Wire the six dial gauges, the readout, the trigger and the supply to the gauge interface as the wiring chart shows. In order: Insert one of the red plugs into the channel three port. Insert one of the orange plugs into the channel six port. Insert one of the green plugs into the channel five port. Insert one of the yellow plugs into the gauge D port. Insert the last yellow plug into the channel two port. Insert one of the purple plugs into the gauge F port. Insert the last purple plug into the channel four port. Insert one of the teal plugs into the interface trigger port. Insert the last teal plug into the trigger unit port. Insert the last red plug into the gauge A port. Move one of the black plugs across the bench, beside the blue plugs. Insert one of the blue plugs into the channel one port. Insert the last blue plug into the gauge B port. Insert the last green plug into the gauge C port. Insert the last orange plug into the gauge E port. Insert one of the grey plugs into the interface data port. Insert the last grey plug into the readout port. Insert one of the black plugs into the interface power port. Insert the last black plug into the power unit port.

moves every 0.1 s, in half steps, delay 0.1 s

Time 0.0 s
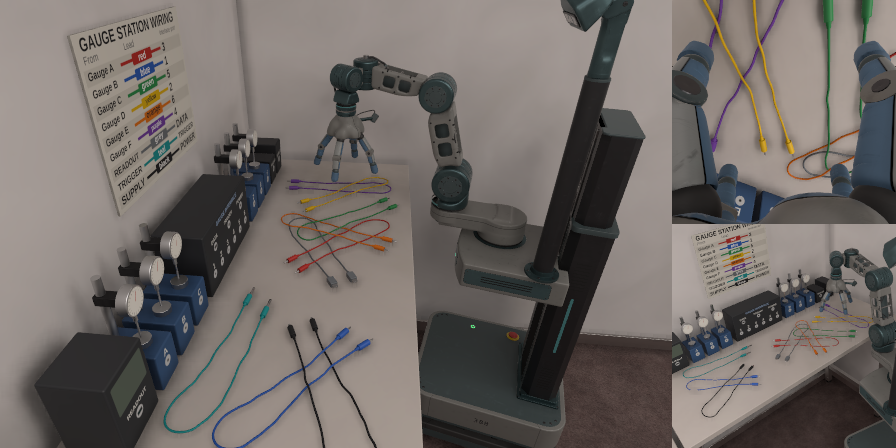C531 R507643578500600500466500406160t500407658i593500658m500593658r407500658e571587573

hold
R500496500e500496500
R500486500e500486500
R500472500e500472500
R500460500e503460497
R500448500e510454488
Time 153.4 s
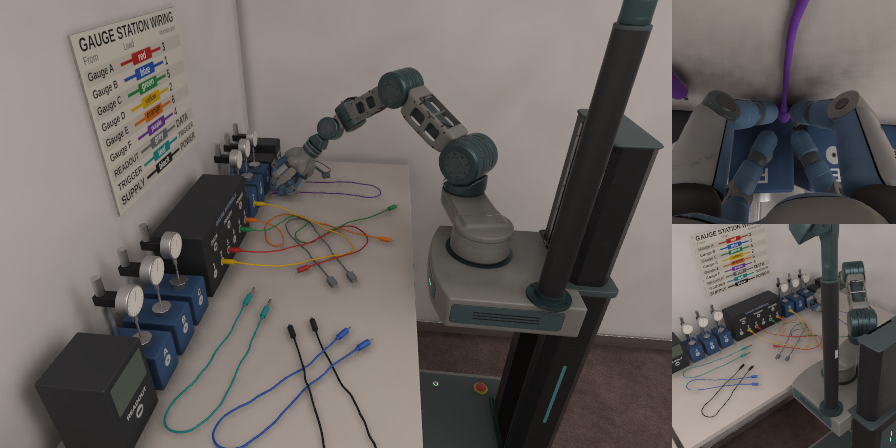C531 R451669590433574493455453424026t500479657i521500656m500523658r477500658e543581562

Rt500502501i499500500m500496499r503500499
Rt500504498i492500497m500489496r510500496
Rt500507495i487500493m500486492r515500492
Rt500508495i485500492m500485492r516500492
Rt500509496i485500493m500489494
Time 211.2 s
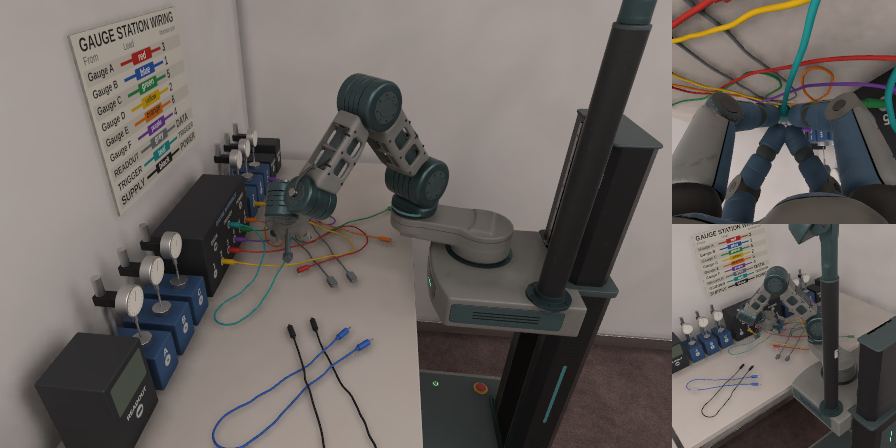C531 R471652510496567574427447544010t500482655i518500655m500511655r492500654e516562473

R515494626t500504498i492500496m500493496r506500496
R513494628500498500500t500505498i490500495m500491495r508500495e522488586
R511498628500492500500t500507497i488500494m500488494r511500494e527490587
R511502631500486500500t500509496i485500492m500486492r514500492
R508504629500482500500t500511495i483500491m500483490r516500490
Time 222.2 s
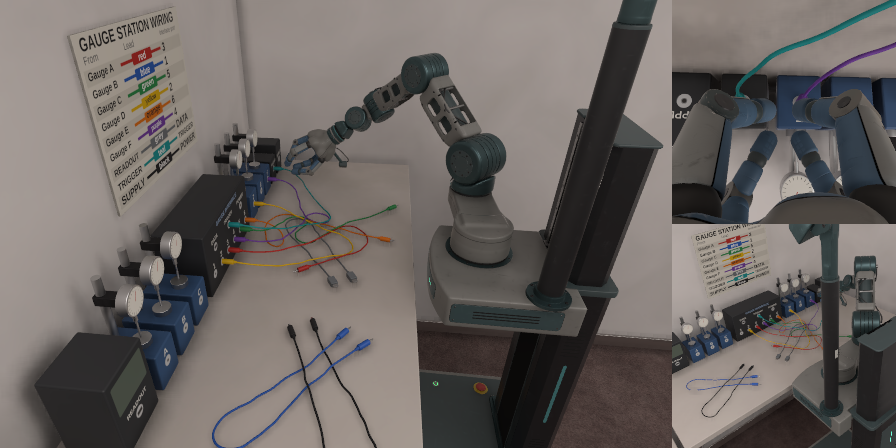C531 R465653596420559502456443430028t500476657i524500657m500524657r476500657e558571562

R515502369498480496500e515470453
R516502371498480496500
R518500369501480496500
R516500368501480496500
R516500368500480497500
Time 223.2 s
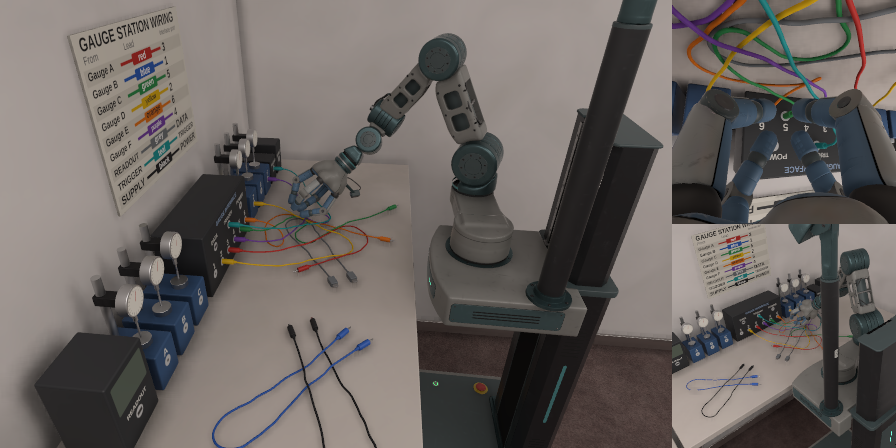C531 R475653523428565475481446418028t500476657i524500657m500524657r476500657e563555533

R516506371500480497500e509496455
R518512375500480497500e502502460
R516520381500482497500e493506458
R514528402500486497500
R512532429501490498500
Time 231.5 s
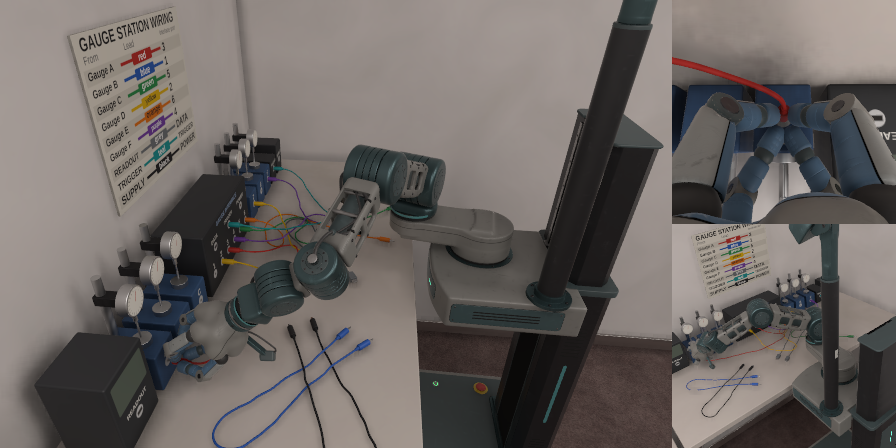C531 R429660400427567509445448435010t500482656i518500656m500511653r489500653e517587440

Rt500509496i485500492m500492496r508500496
Rt500511495i482500491m500490495r510500495
Rt500512494i480500489m500488493r512500493
Rt500514492i478500487m500486491r514500491
Ri477500486m500485490r515500490
R492500504500500503500
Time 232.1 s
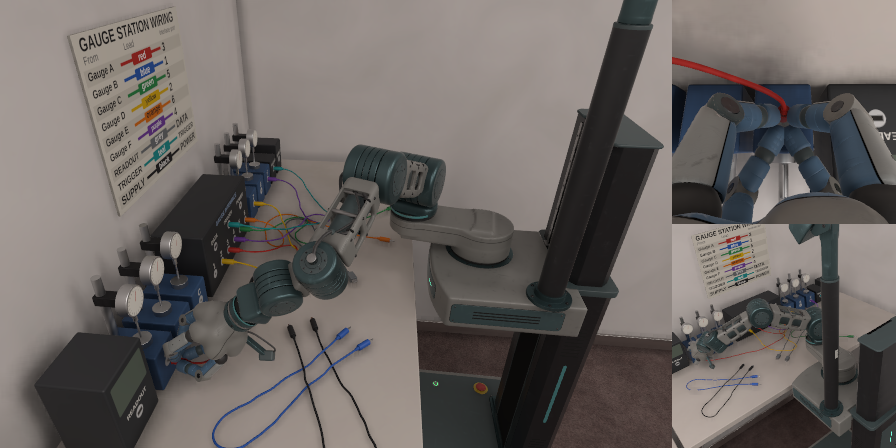C531 R429660400427567508445448435007t500483655i516500656m500510652r491500652e517587440

R489500504t500514493r514500491
R485500506500500503500
R485500506
R481500507
R478502508
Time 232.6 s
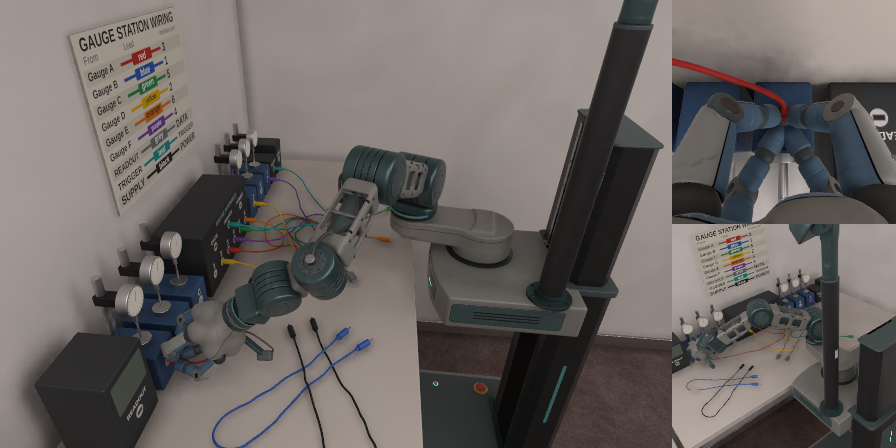C531 R428660400426567508446447435007t500483655i516500655m500509652r491500652e517588440

R477502509
R480504509500502503500
Re495514503
hold
hold
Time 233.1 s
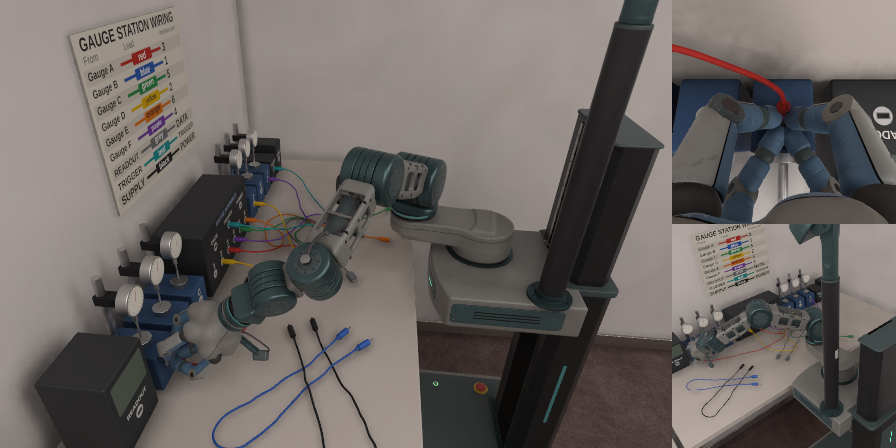C531 R426660400426566508445447435006t500484655i514500654m500509652r491500652e516589440

hold
R492500504t500511494i483500490m500488492r512500492
R496500502t500503499i494500497m500499499r501500499
R500500500t500493502i507500502m500511504r488500504
R500498500t500490503i511500503m500516505r484500505
R501500498t500489502i513500503
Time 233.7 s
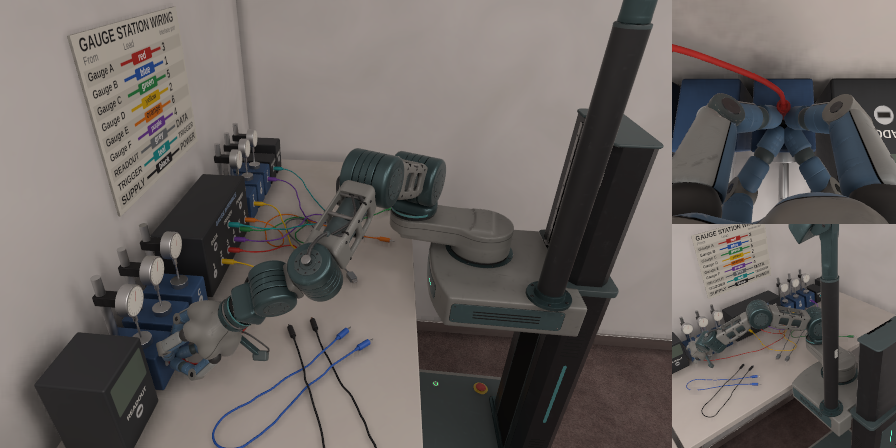C531 R426659400425566509445447435009t500484655i515500654m500512653r488500653e516589440

R501500498500500503500t500491502i511500503m500515505r486500505
R508502499499500507500i504500501m500514504r486500504
R517504501501500511500t500500501m500513504r487500504
R523504501501500511500t500502500i499500500m500511504r489500503
R523504498502500510500t500503499m500504502r497500501
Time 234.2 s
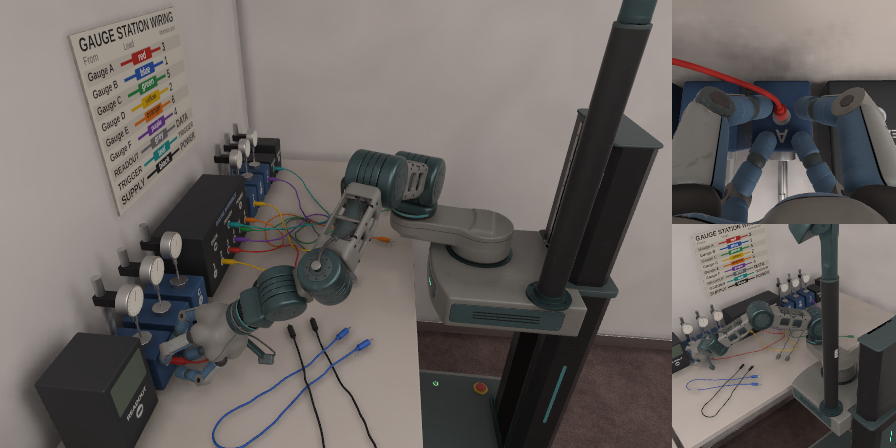C531 R429659400422563509448445435036t500471658i527500658m500527657r473500658e519589439

R514502499501500506500m500497499r503500499
Ri499500500m500494499r505500499
Rm500495499
Rm500497499
hold
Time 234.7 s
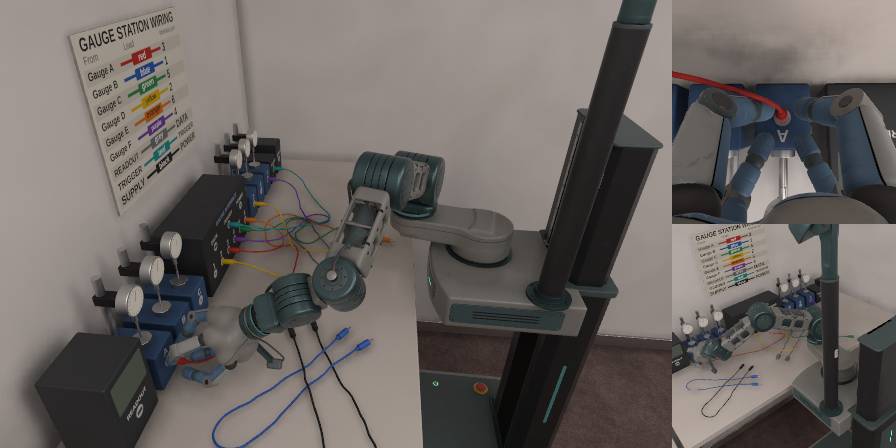C531 R432660399420559509451443435033t500474657i526500658m500526658r473500658e521590439

Rt500504501i495500500m500494500r505500500
Rt500512500i487500500m500488500r513500500
Rt500512500m500488500r513500500
Rt500506497i491500496m500491496r509500496
Rt500514492i479500488m500478488r521500488
Rt500516492i477500487m500477487r522500487
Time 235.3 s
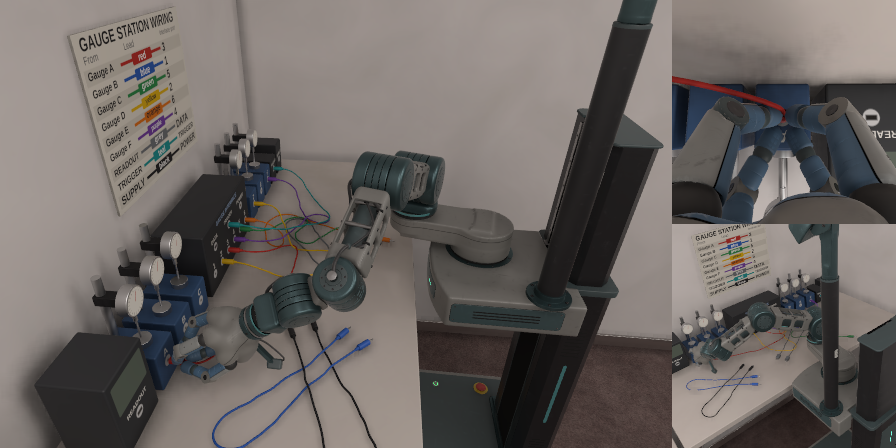C531 R432660399420559509451443435011t500485658i515500658m500514657r486500657e521590439

R499500502t500511496i485500493m500487494r512500494
R493498502t500505498i493500497m500495498r505500498
R489500504t500504499i495500498m500497499r503500500
R482500506r503500499
R477500509t500506498i493500497m500495498r505500498
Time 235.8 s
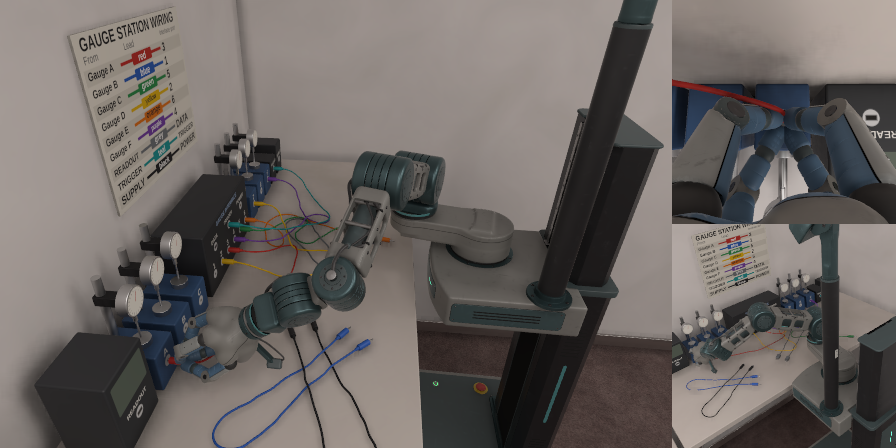C531 R432660399420559509451443434005t500486657i512500656m500511656r490500655e521590439

R477502509m500494497
R473500511
R474500512500502503500t500506497i491500496m500493497r506500497
R478502511t500507497i490500495m500492496r507500496
Rt500507496i489500494m500491495r508500495
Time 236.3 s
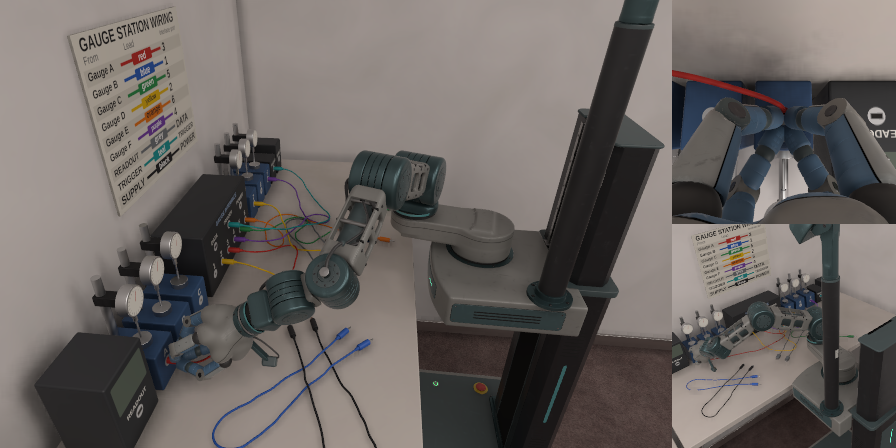C531 R429660400420560509450443434005t500487657i513500657m500511656r490500656e519590439

Rt500508496i487500494m500490495r509500495
R482502509i487500493m500490494r510500495
R485502508t500505497i492500495m500494496r505500496
R488502505t500497500i502500499m500505500r495500500
R495500503t500491501i510500501m500512502r488500502
R502498501t500490501i511500501m500513502r487500502
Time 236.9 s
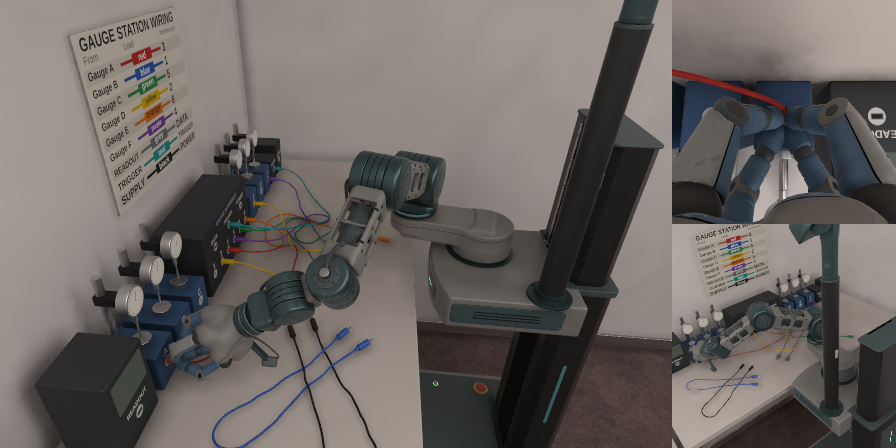C531 R429660400420559509450443434008t500485656i514500656m500512656r488500655e519590439

R508496499t500490502i511500502
R517490496t500496500i508500501
R528478497500502500500t500499500i502500500
R540470502500508500500t500501500i499500500
R557472513498522499500
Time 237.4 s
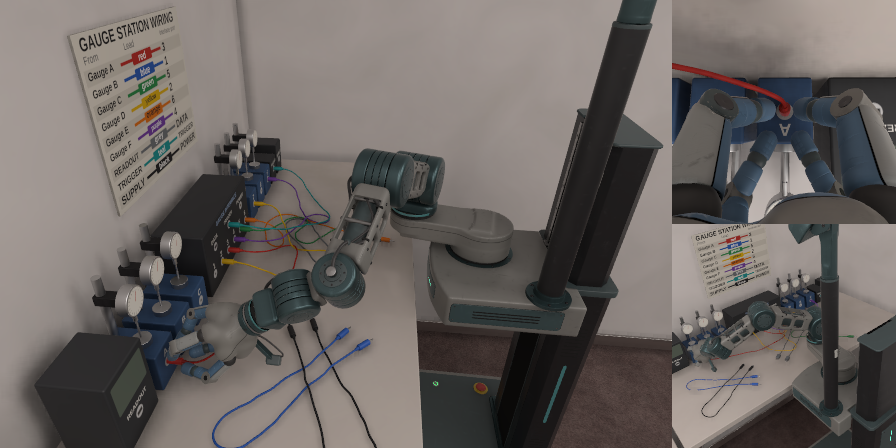C531 R433656400420559510450443435029t500475657i526500657m500524658r476500657e523587439

R570482525500538497500
R576494540499554494500
R582502552498566493500
R584506559498572493500e504504433
R585508560498574493500e497494435
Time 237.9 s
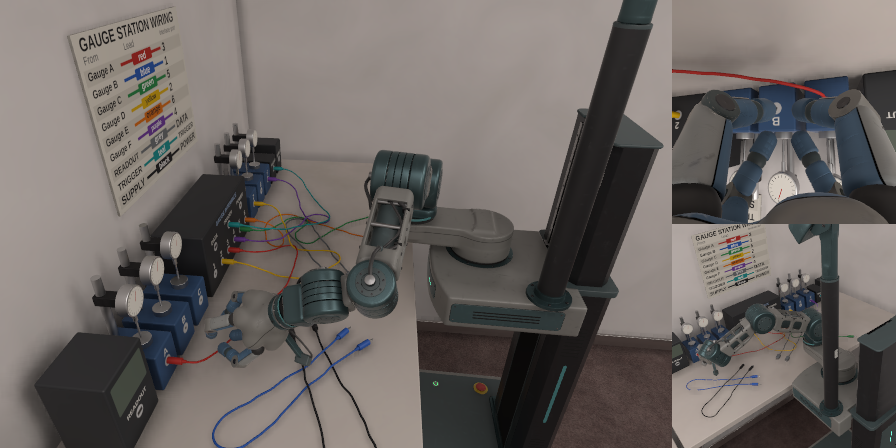C531 R451653409431562536428444459029t500476658i524500658m500524658r476500657e528586431

R585514557497572495500e493486442
R581522559495570496500e489486460
R567528551497560497500e487492471
R551532539498546496500e486496483
R531528523498528496500e488498490
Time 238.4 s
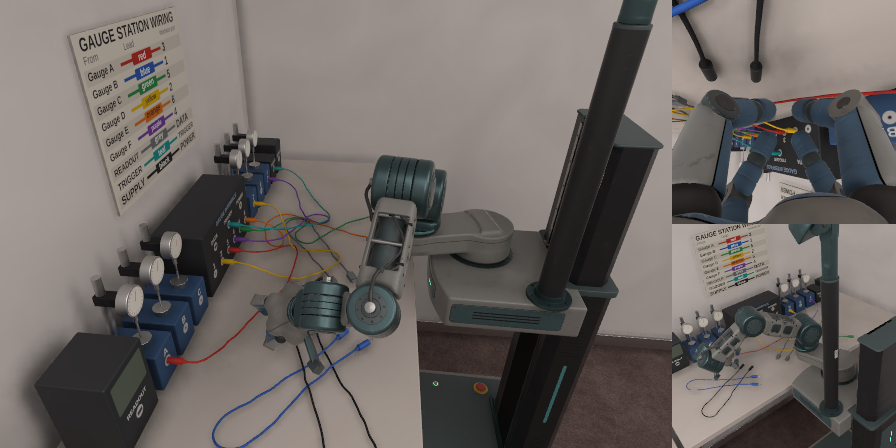C531 R472658425465566566416446510029t500476658i524500658m500524658r476500657e527583420

R514518511498514499500e493502496
R505510504e497500497
Re498498499
hold
hold
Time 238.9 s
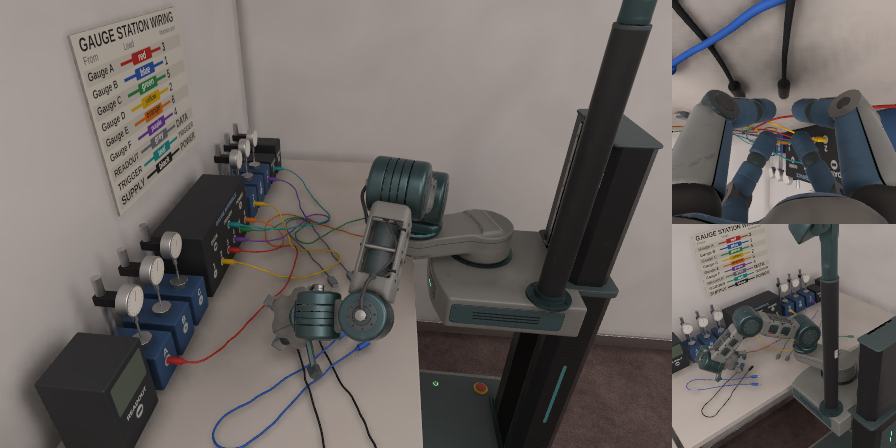C531 R477662428475567570418447521029t500476658i524500658m500524658r476500657e526583419

R500510503
R500520503
R499530502498502499500e494506498
R500532500
R501524498
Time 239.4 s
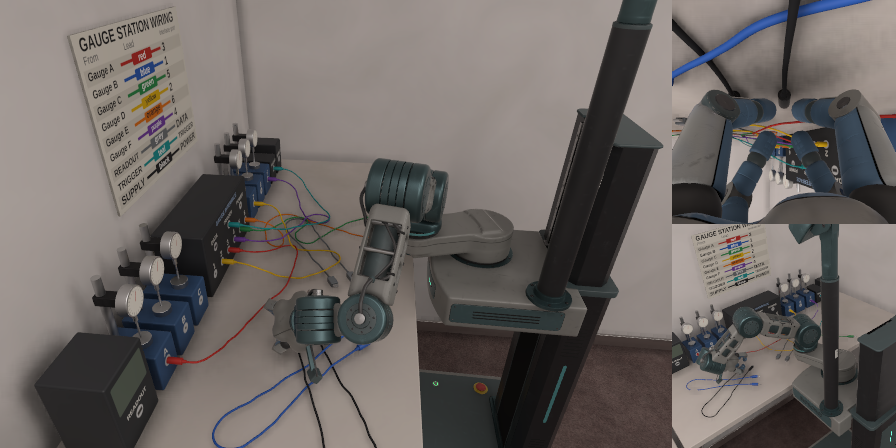C531 R477666428476567570418448522029t500476658i524500658m500524658r476500657e525584418

R500514500
hold
Rt500496501
Rt500495502i504500502
Ri505500502
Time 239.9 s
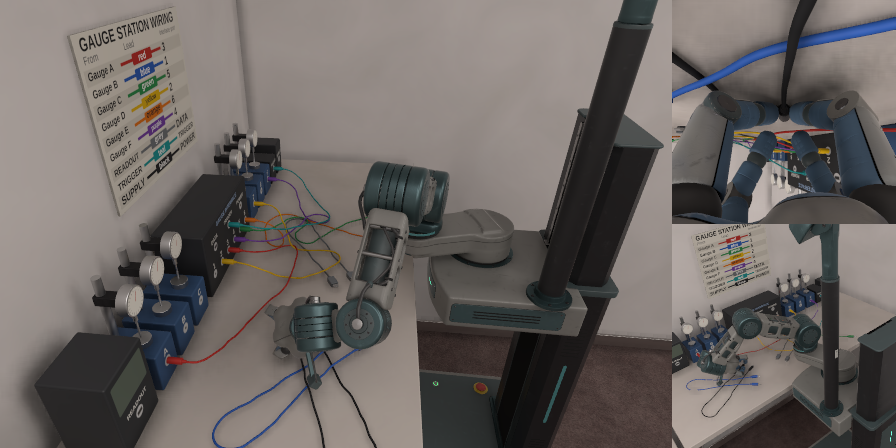C531 R477669428476568570418448522025t500480656i520500656m500524658r476500657e524586418

Rt500494503i506500503
Rt500495502i505500502m500494500r505500500
Rt500496502i504500502m500488500r511500501
Rt500497501i503500501m500491500r509500500
Rt500502500i496500499m500496497r503500497
Rt500506497i489500495m500493493r506500493
Rt500509496i485500493m500490491r510500492
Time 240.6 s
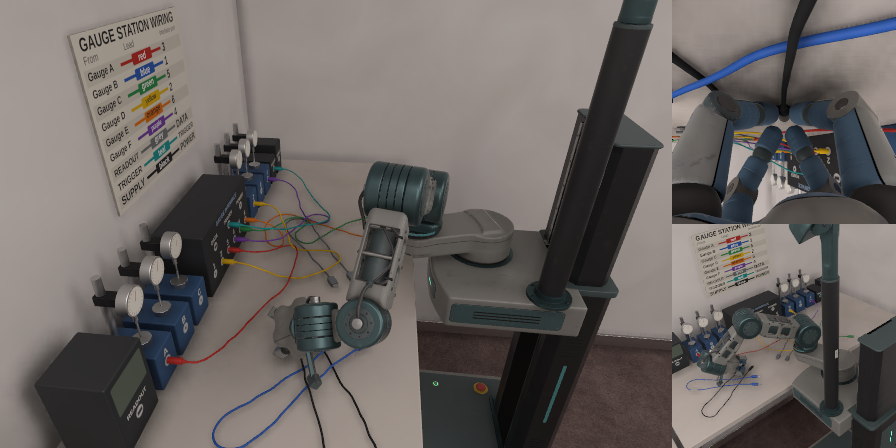C531 R477669428476568570418448522015t500480656i520500656m500515657r485500657e524586418

Rr509500494
Rt500508497i486500494m500493497r507500497
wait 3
R497502503t500510495i484500491m500492495r509500495
R497500503t500513494i479500488m500487492r513500492
R499492502t500513493m500487491r513500491
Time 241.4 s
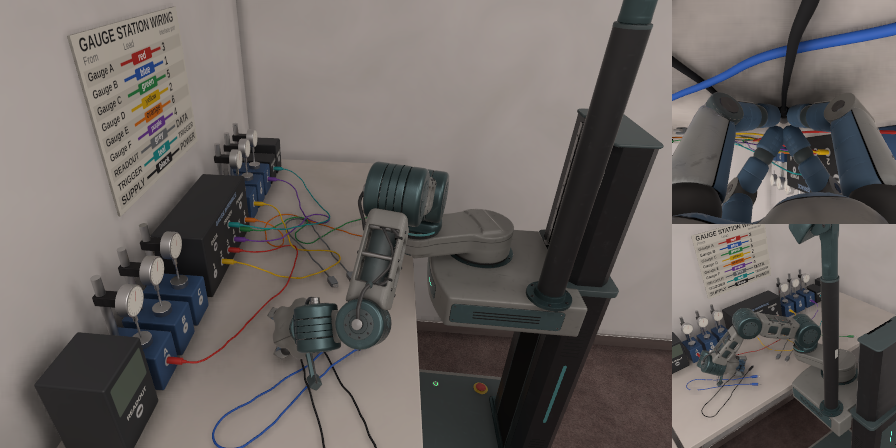C531 R477670428476568570418448522007t500483655i517500655m500509652r489500652e524586418

R502482501i479500487
R512468505500502500500t500508496i486500492m500494496r506500496
R527456512500506500500t500503499i493500497m500501501r499500501e513456506
R550446518500512500500e525436510
R573440524500516500500t500505498i491500496m500499499r502500499e533434520
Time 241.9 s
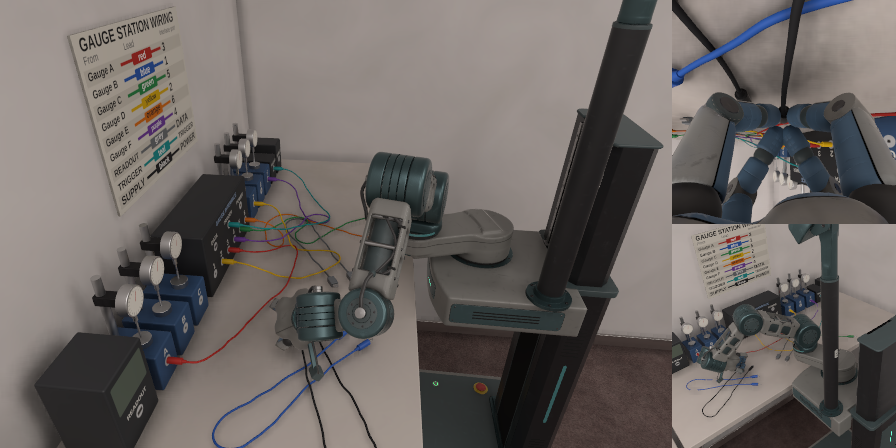C531 R479663429477568570418448524008t500482655i517500655m500510652r489500652e526580420

R592448530501520498500t500507497i488500494m500495497r505500497e540442530
R604464531501524498500t500509495i485500492m500492495r508500495
R612488528503526500500t500511494i483500490m500490494r510500494
R616508523501528498500t500512494i481500489m500489493r512500493
R608530517501528498500t500513493i478500487m500487492r514500492
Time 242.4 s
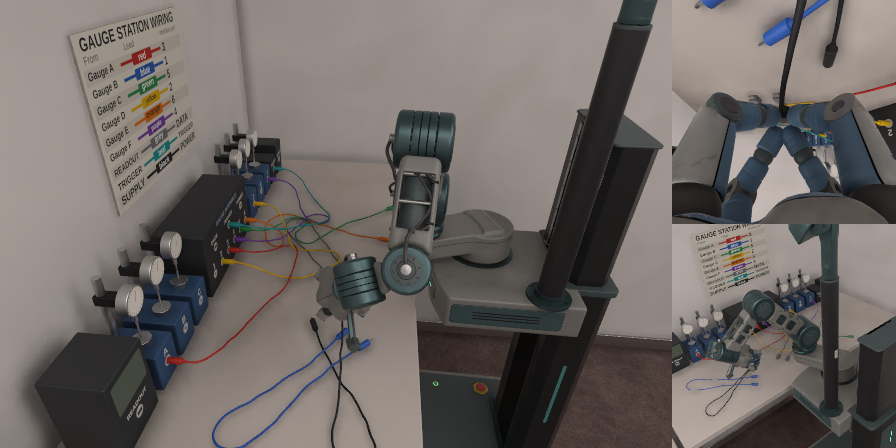C531 R504653436490568573424448538007t500483655i517500655m500509652r489500652e536566429

R595546514501526498500
R570554509501522498500
R545554506500518497500
R522546502
R507534501
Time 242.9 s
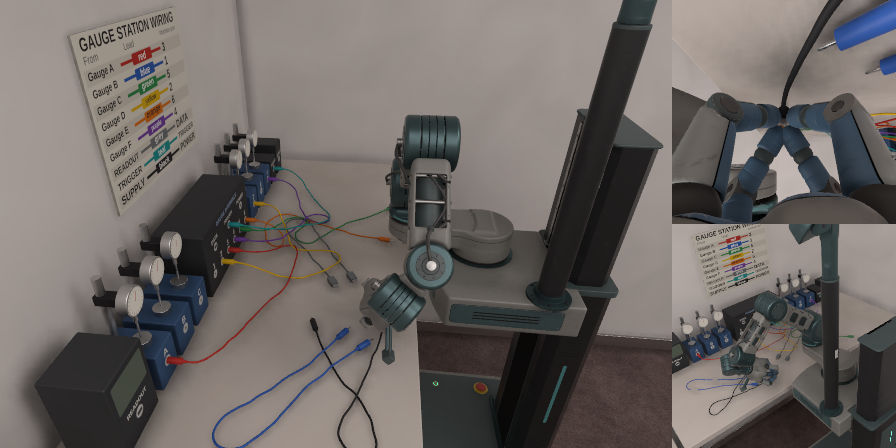C531 R526664440504566575432446550006t500483655i516500655m500509652r490500652e540573438

R501518498
R500510497t500511495i482500490m500491494r510500494
Rt500505498i490500495m500498499r502500499
Rt500503498i493500496m500501500r499500500
Rt500504498
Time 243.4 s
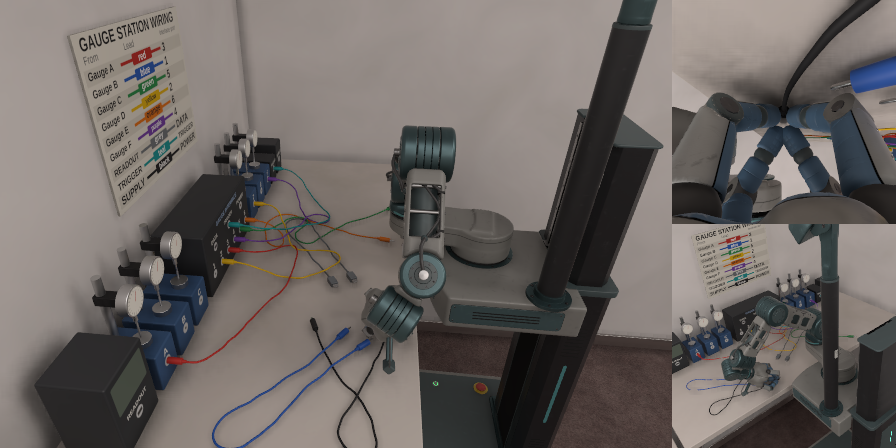C531 R527669439506567574433447552007t500483656i517500655m500509652r489500652e539577439

Ri492500496
hold
Rt500502499i496500498m500503501r498500501
Rt500496501i503500501m500510504r491500503
Rt500493502i508500502m500514505r487500505
Rt500493502i509500502m500513504r488500504
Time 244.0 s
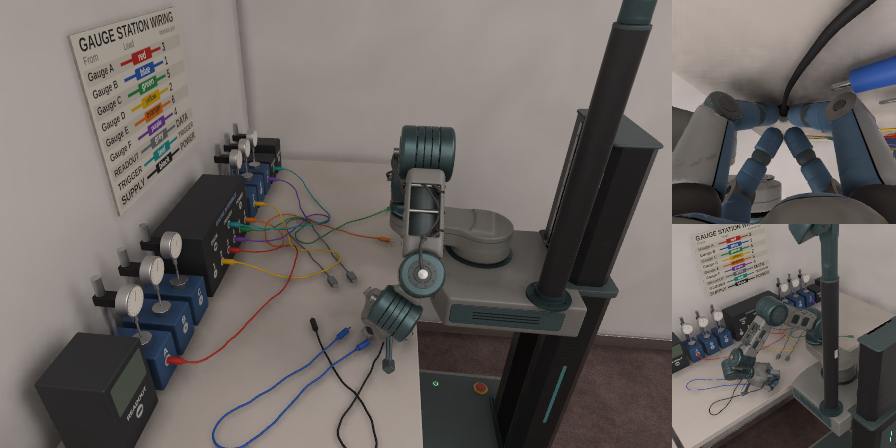C531 R527669439506567574433448552020t500479656i520500656m500518655r481500655e539577439

Rt500492502i509500502m500508502r493500502
Rt500492502i508500502
Rt500492502i509500502
Rt500492502
Rt500491503i509500503
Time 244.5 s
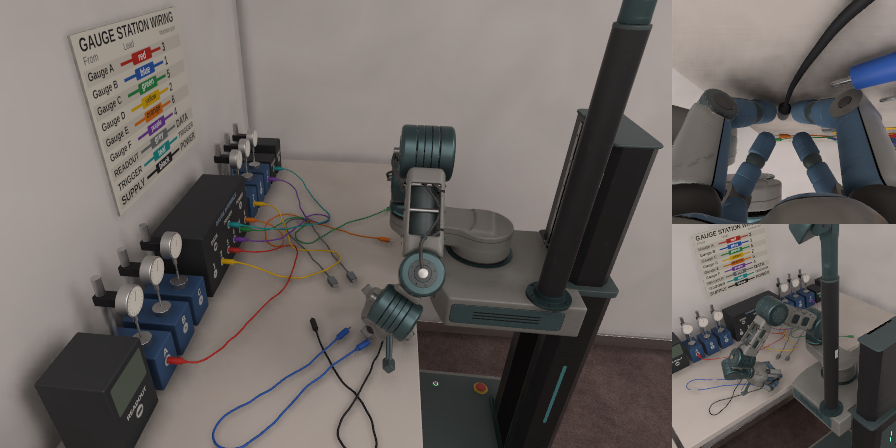C531 R527669439506567574433448552030t500477656i523500656m500526657r474500657e539577439

Ri509500503
R500502500t500491503i510500503
R500498500t500490503
R497490500i510500503
R496480499499502502500t500492503i508500503
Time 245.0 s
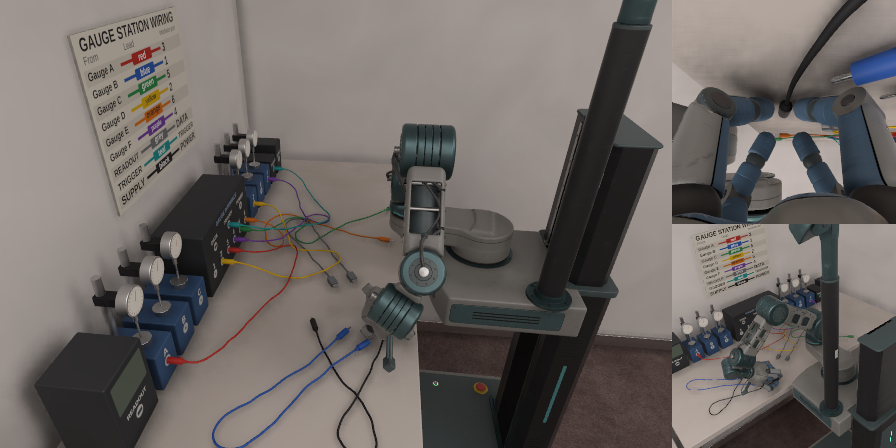C531 R527667439506567574433448552037t500470658i530500658m500526657r474500657e539576439

R487462494499510502500t500502499i497500499m500496498r504500498
R473448488497518500500t500511496i486500495m500489496r510500496
R453450479494532501500t500517494i478500491m500483493r517500493
R435458472493544502500t500503499i496500499m500499500r501500500
R422482466493552502500t500496502i505500503m500509503r491500503
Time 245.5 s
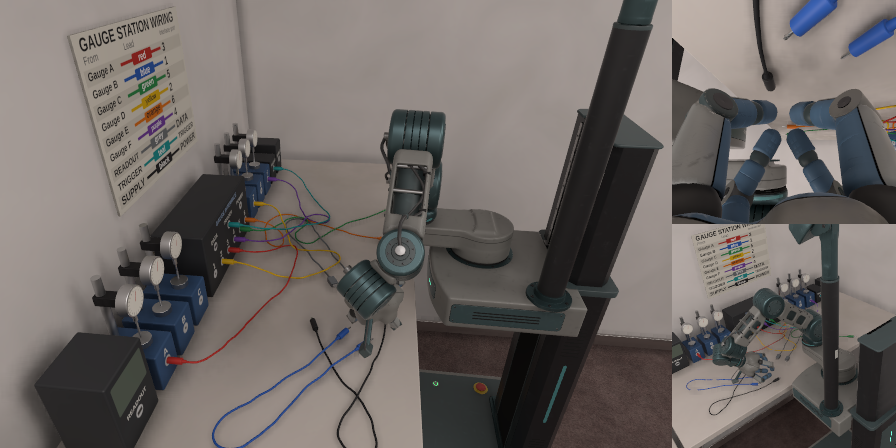C531 R518656435521570568447450569015t500480655i517500653m500514653r486500653e531570439

R418506464495554503500
R431526471495546503500
R450536479496536505500
R472530490497520503500r499500501
R487520494497508503500i501500500
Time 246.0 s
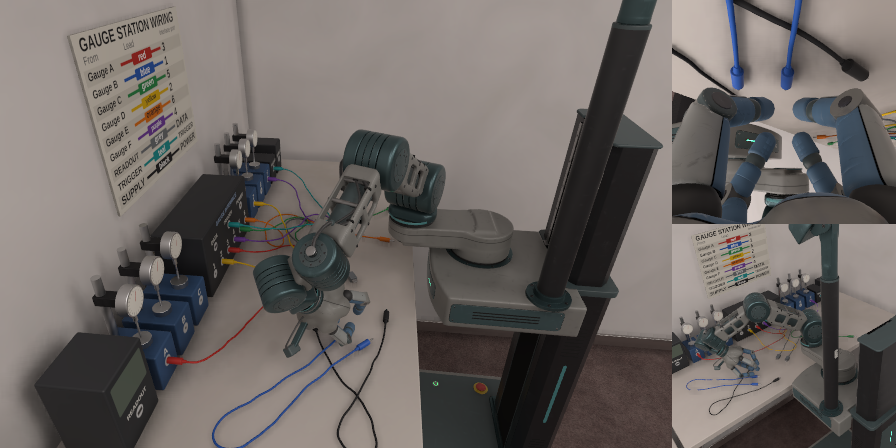C531 R503661428542574553476452585033t500474657i525500658m500526657r474500657e516581437

R497510497499502502500
hold
hold
hold
R500510500499500502500t500502499i496500498m500498499r504500498
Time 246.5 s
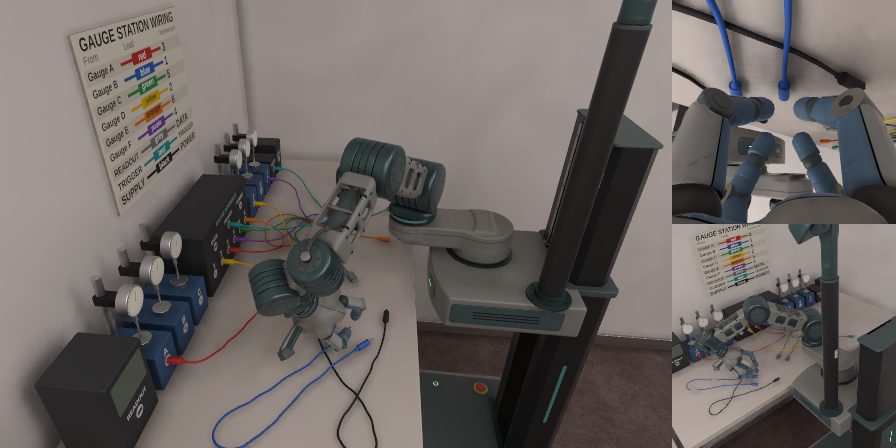C531 R503663427542574552477453585033t500474657i526500658m500526657r474500658e516583437

R500522500497500503500t500507497i488500495m500489496r512500495
R500530500497500503500t500503499i495500498m500496499r505500498
R500532500496502502500t500507497i489500495m500489495r512500495
R500526500t500498502i505500503m500504503r495500503
R500514503499500502500t500502499i497500499m500496499r503500499
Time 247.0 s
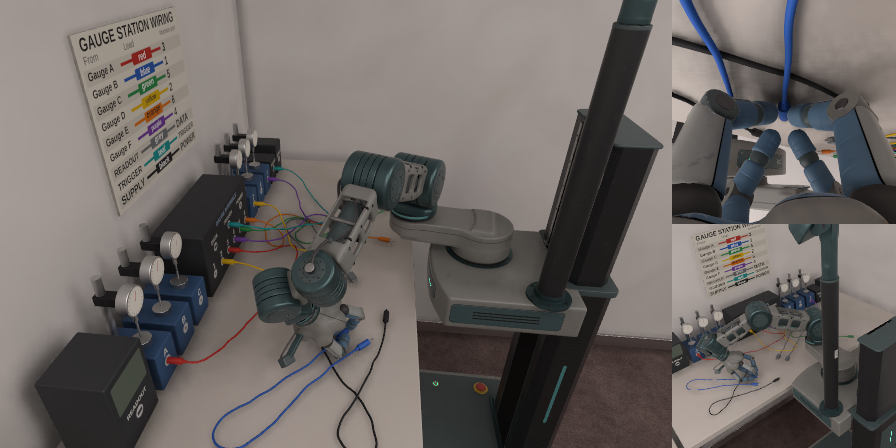C531 R503669427541576550479454586018t500480655i516500653m500517654r484500654e517590439

R500506500t500506497i491500496m500490495r509500495
Ri491500496m500488494r512500494
Rt500504499i494500498m500493497r507500497
Rt500503500i496500499m500499500r501500500
Rt500502500i497500499m500500501r500500501
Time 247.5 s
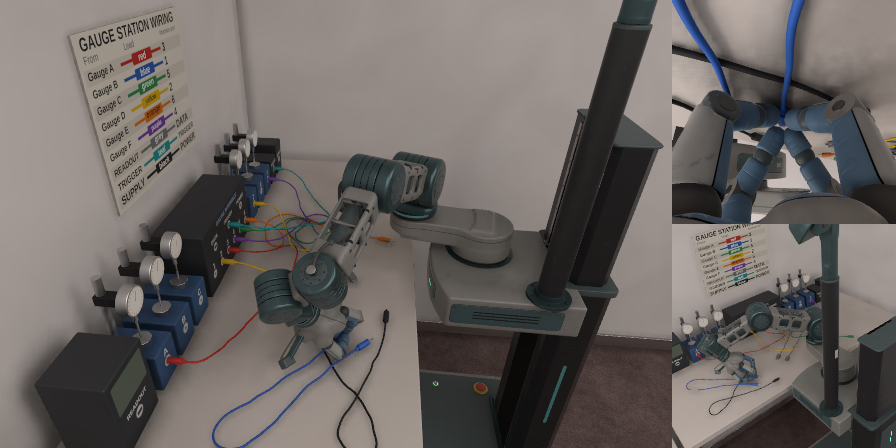C531 R503670427540577550479454587011t500482655i515500653m500512652r489500652e517591439

Rt500501500i498500500m500502501r498500501
Rt500499501i501500501m500504502r496500502
Rt500498502i503500502m500506503r494500503
Rt500501500i498500499m500499500r501500500
Rt500505498i492500496m500492496r508500496
Rt500506497i490500496m500490495r510500495
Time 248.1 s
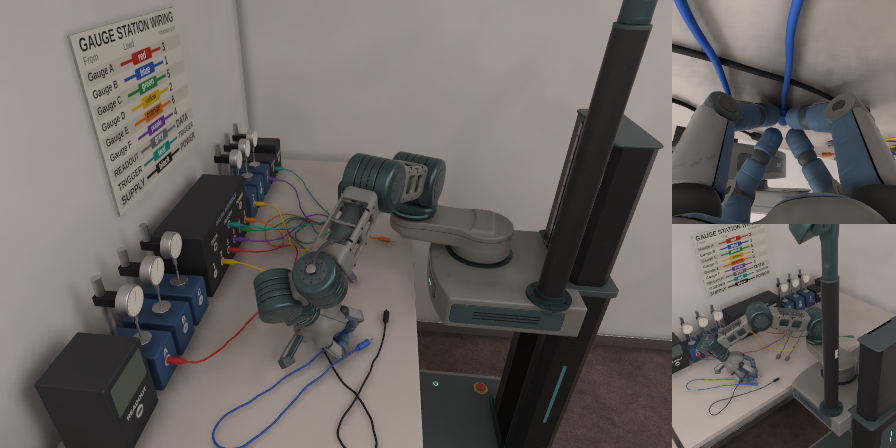C531 R503670427541577550479455587012t500482655i515500653m500513653r487500653e517591439

Rt500507497i490500496m500491496r509500496
Rr506500497
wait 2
R500504503t500511494i484500491m500488492r512500493
R500502503t500512494i483500490m500487491r513500492
R500494503m500487491
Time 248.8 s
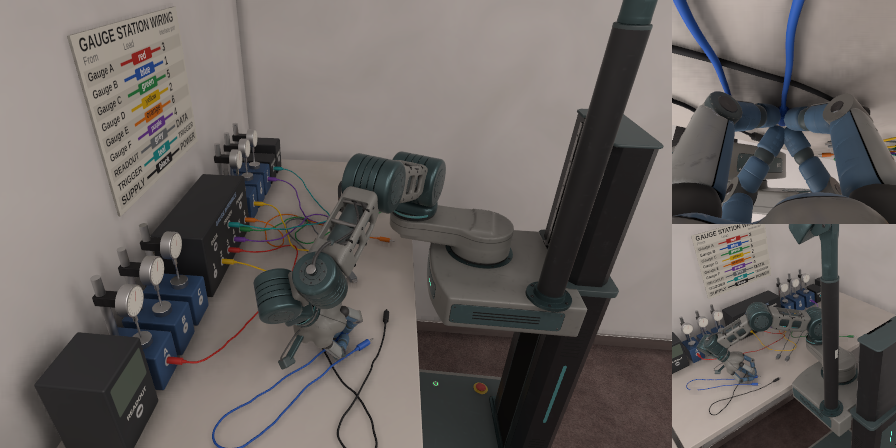C531 R503670427540577550479454587008t500482654i514500653m500510652r491500652e517591439

R500482503i483500490
R501470506501494498500
R501462511503484497500
R498464522505468497500
R499470533508452496500e527416445
